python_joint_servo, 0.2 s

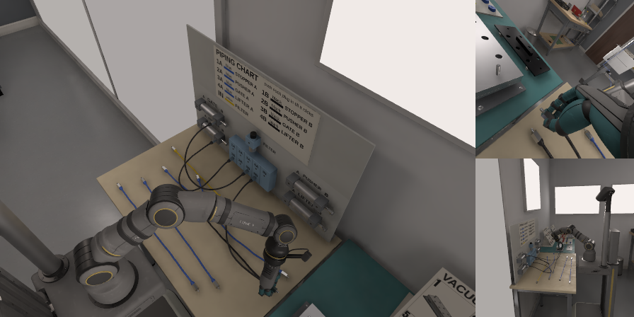R joints 17 48 -26 72 -7 79 135, 410 -325 80, 16 -9 -98, -97 -22 -14, 8, tips 13 29 104, 19 50 105, 3 50 104. Torso joints 568. Base. Camera 106 -515 1058, 43 49 -75, 76 -65 1
arm.servo_j([0.296, 0.837, -0.450, 1.252, -0.124, 1.370, 2.358])
arm.gripper.move(0.008)
arm.move_thumb(0.013, 0.029, 0.104)
arm.move_index(0.019, 0.050, 0.105)
arm.move_middle(0.003, 0.050, 0.104)
torso.move(0.568)
base.move(0.000, 0.000, 0.000)

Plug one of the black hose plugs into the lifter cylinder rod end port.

arm.servo_j([0.255, 0.789, -0.430, 1.278, -0.183, 1.291, 2.239])
arm.gripper.move(0.000)
arm.move_thumb(0.015, 0.048, 0.096)
arm.move_index(0.017, 0.038, 0.100)
arm.move_middle(0.003, 0.043, 0.101)
